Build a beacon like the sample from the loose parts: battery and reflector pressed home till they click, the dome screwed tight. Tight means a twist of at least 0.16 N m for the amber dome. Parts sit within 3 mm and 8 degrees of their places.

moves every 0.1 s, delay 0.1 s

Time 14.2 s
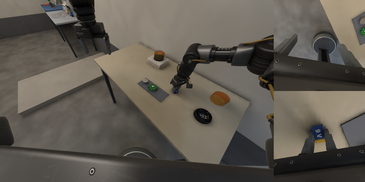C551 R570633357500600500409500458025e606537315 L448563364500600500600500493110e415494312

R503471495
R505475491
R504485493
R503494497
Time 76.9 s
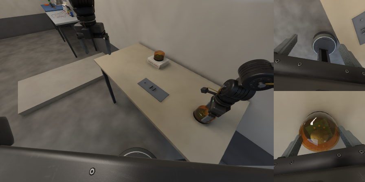C551 R599625308500600500566500575094e645531278 L448563364500600500600500493110e415494312

R501507501501558500500e499501501
R501507501501559500500
R502507501500547500500
R502507501500529500500
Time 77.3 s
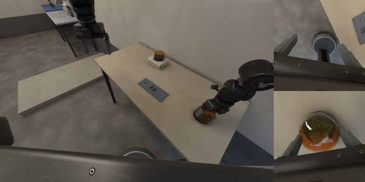C551 R599625308500600500600500506094e645530278 L448563364500600500600500493110e415494313

R502507501500513500500
R502507501500507500500
R502507501500507500500
R499508502500506500500e503516502
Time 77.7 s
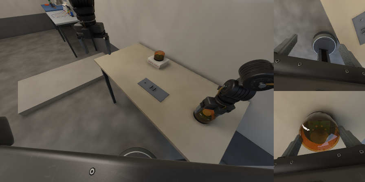C551 R599625308500600500598500478094e645531278 L448563364500600500600500493110e415494313

R498508503500505500500e507537501
R502508502500506501500e510550495
R503507502500505501500e509537494
Re504520496
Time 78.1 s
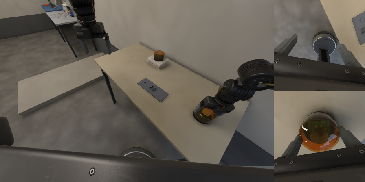C551 R598625308500600500596500472094e647541277 L448563364500600500600500493110e415494313

hold
R503507502
hold
R503507502500501500516
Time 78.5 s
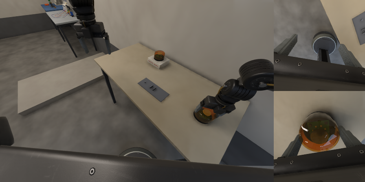C551 R599625308500600500595500469094e649545276 L448562364500600500600500493110e416494313

hold
hold
hold
hold
